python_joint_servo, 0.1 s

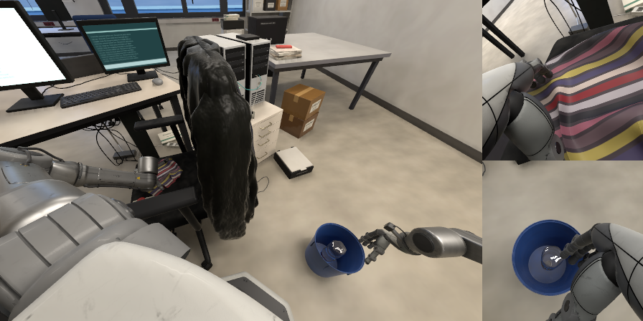R joints 63 62 -100 84 -90 35 -133, 540 -272 477, -44 27 -86, 88 -7 -47, 91, tips 10 -3 134, 25 105 136, 7 105 136, -11 105 132. L joints -14 82 -38 99 29 -62 135, 313 732 462, 0 -1 -100, 5 -100 1, 104, tips 6 39 115, 25 -141 113, 7 -142 113, -12 -142 110. Torso joints 478. Camera 121 43 1179, 59 37 -72, 53 -85 0
right.servo_j([1.100, 1.074, -1.741, 1.465, -1.571, 0.604, -2.321])
right.gripper.move(0.091)
right.move_thumb(0.010, -0.003, 0.134)
right.move_index(0.025, 0.105, 0.136)
right.move_middle(0.007, 0.105, 0.136)
right.move_ring(-0.011, 0.105, 0.132)
left.servo_j([-0.242, 1.433, -0.661, 1.725, 0.508, -1.076, 2.349])
left.gripper.move(0.104)
left.move_thumb(0.006, 0.039, 0.115)
left.move_index(0.025, -0.141, 0.113)
left.move_middle(0.007, -0.142, 0.113)
left.move_ring(-0.012, -0.142, 0.110)
torso.move(0.478)

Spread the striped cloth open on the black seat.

right.servo_j([1.101, 1.074, -1.741, 1.465, -1.571, 0.605, -2.320])
right.move_thumb(0.010, -0.002, 0.134)
right.move_ring(-0.011, 0.105, 0.131)
left.servo_j([-0.191, 1.388, -0.653, 1.713, 0.572, -1.189, 2.392])
left.move_thumb(0.006, 0.037, 0.116)
left.move_middle(0.006, -0.137, 0.116)
